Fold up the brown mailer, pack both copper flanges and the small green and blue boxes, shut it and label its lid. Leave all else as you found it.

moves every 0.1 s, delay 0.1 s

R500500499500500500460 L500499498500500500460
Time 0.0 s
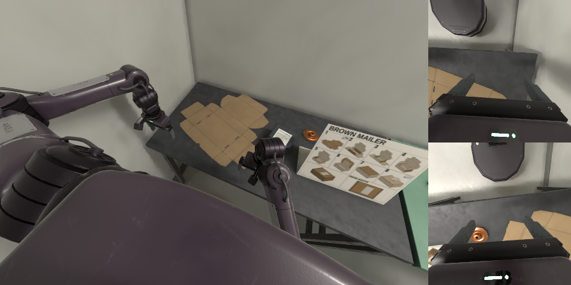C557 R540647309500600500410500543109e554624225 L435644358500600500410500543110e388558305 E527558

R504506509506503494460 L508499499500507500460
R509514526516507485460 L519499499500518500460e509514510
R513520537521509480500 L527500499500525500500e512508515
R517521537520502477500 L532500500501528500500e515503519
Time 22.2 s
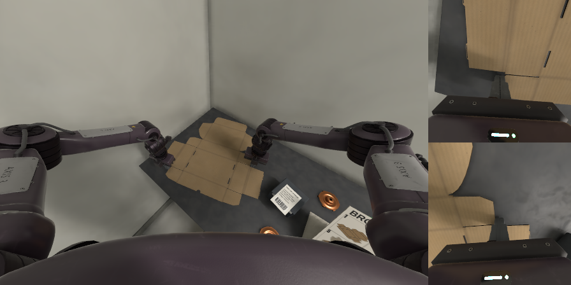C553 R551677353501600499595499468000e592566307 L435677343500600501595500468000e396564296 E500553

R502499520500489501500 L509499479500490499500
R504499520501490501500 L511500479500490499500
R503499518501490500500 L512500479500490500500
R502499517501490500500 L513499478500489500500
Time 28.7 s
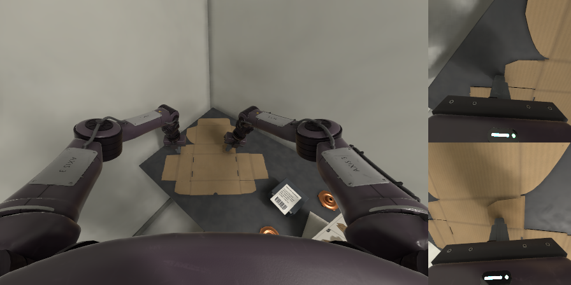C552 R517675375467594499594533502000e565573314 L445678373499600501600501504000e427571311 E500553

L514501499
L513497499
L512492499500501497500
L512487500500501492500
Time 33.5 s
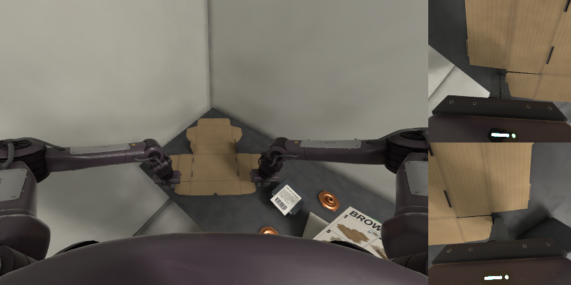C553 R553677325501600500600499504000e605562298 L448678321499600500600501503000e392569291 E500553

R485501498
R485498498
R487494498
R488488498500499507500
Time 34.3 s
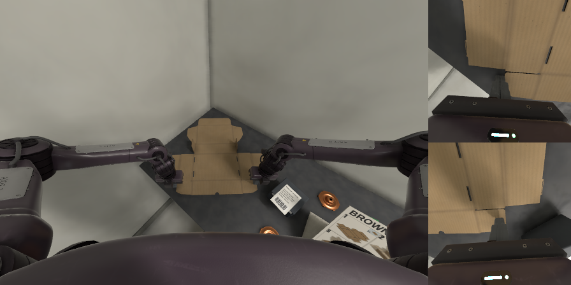C553 R549670324483598499598517504000e613560291 L449678321499600500600501503000e394569292 E500553

R487484500500500516500 L498501499
R481486500500500512500e504497495
R475489499e495499507 L498501499
R470493499e488500516
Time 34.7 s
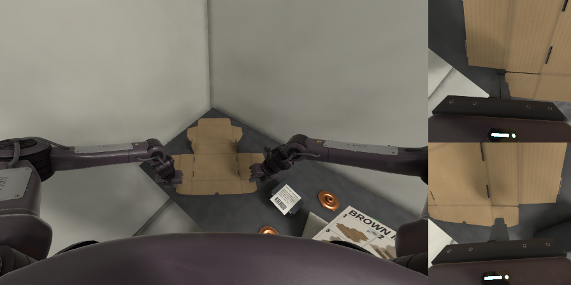C553 R540664324466594499594534504000e615559288 L448678321499600500600501503000e392569292 E500553

R467499500
R468505500
R472512498
R474517497
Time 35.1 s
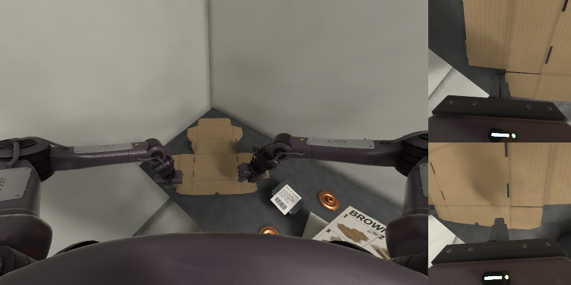C553 R527666323466594498594534503000e608562296 L449678321500600500600500503000e393569292 E500553

R476519499
R479517500
R485514499
R492511499
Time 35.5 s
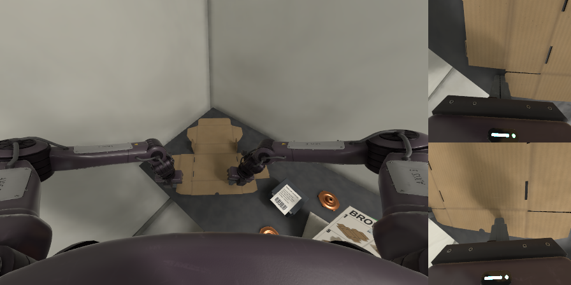C553 R518674323466594498594534503000e600568301 L449678321500600500600500503000e393569291 E500553

R497509500
R500506499 L501501499
L507501500500500500500
L508499500
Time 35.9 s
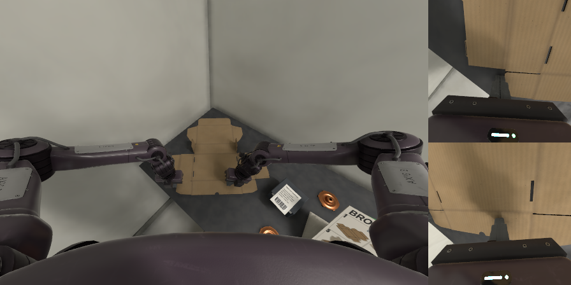C552 R517676324466594499594534504000e599569302 L449678321499600500600501503000e394569293 E500553

L507494500
L507489499500500496500
L508484499501500490500
L510482499501500485500
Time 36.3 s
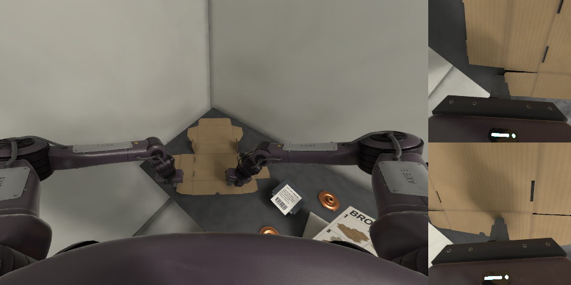C553 R517676324466594499594534504000e599569302 L450674321505600501600495504000e390567290 E500553

L510482500500500482500
L513483500500501482500
L518483500501501483500
L524486500501500487500e496497495
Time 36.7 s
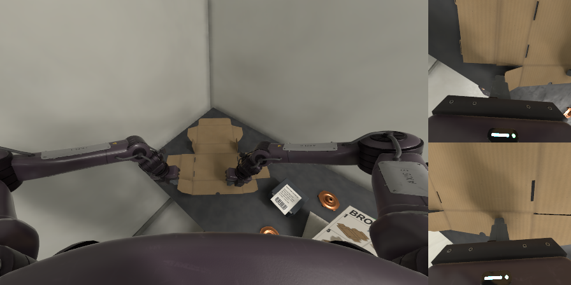C552 R518676324467594499594533503000e599569302 L455667321529596502596471503000e383565280 E500553

L529490500
L530493500
L531498499
L530505498
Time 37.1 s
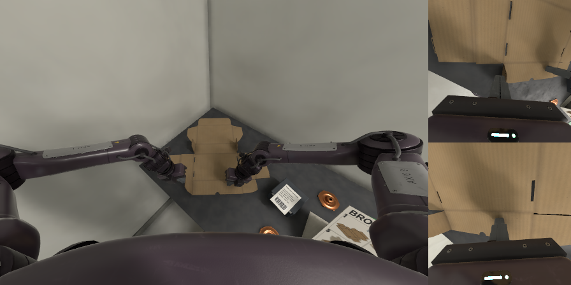C553 R517676324466594499594534503000e599569302 L469664322534594502594466503000e386566285 E500553

L528513499
L526518500
L524519500
L520518500
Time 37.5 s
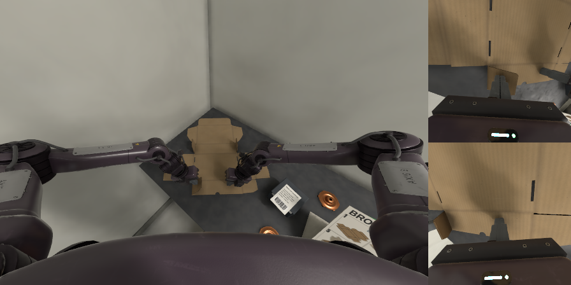C553 R517676324466594499594534503000e599569302 L479671322534594502594466503000e395572292 E500553

L516514500
R507496498500500498500 L504503500500500502500
R518482498500500493500 L486488498500500507500
R524471499500500489500 L477476497500500511500e498480506
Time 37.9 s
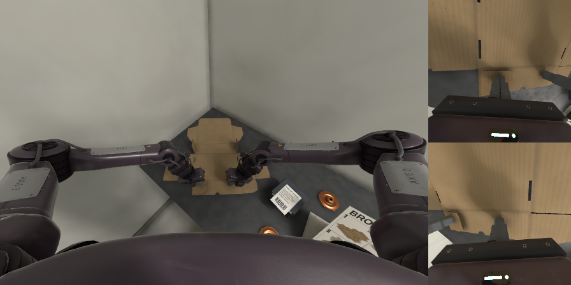C553 R521673323471596499596529503000e600567301 L480673322529596502596471503000e398573294 E500553

R522466499500500486500 L478470497500500514500
R520468499500500484500 L479470498500500516500
R519471500500500485500e488478512 L479472499500500515500
R514472508500500488535e486478512 L484474496504500512535
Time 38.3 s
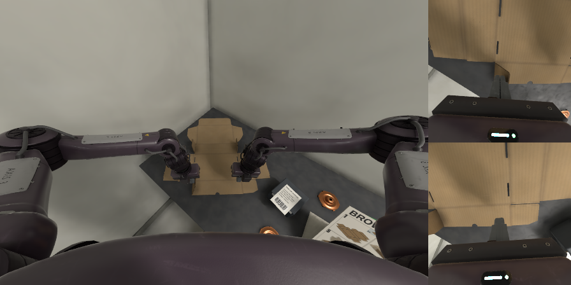C553 R530659324492600499600508503000e599557304 L471660321508600502600492503000e399564299 E500553

R505470520500500492500 L493475490513500508500
R498475531500500495500 L499481484520500505500
R497487540 L501491481522499503500e506499505
R499497545 L502500482522499502500e516500512
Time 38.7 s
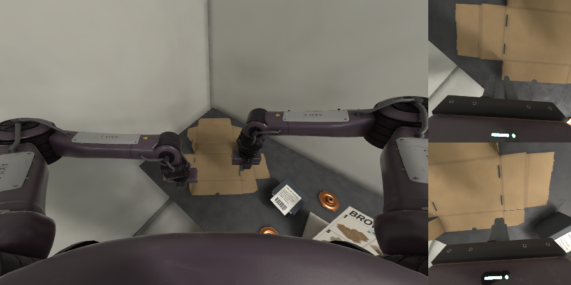C553 R530650340500600500600500503013e592551309 L469652315499595531600500504035e401561300 E500553

R501500547 L502505482522500501500e525506514
R501500540 L501506484519500501500e529514514
R500500528 L502504487514500500500e533512514
R499499520 L504502488510500500500e553494523
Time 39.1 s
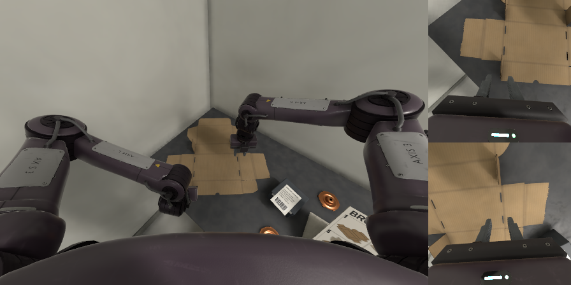C553 R530650354500600499600500503034e583551312 L470654309498585553600500503035e413565306 E500553

R499499518 L502502490508500500500e577474525
R500500519 L500501494508500501500e587469519
R500500525 L498499498505499501500e563476506
R499501535 L499498499502499501500e531485501
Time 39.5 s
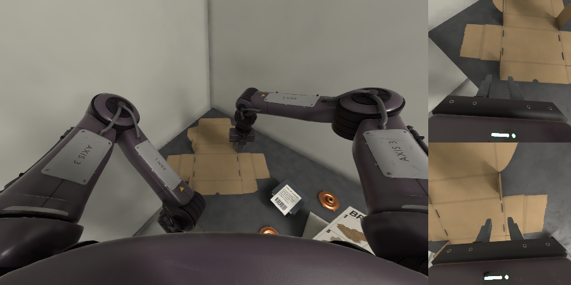C553 R529650365500600499600500503034e575551315 L470655307499579562600500503035e445555315 E500553

R498502537 L497500498e509494500
R498501535e454505507 Le501498500
R499501531500500499500e448509504
R499497522
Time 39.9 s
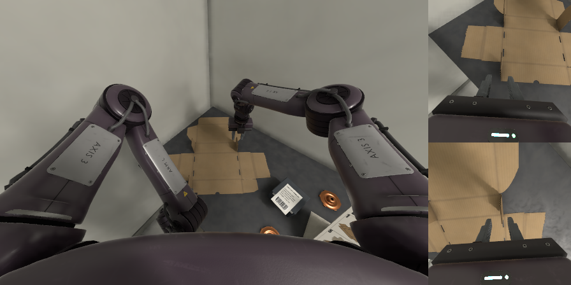C553 R529650381500600499600500504034e558553317 L470654307498579562600501503035e449552314 E500553

R500500505501500500500 L501500497501500500500
hold
hold
hold
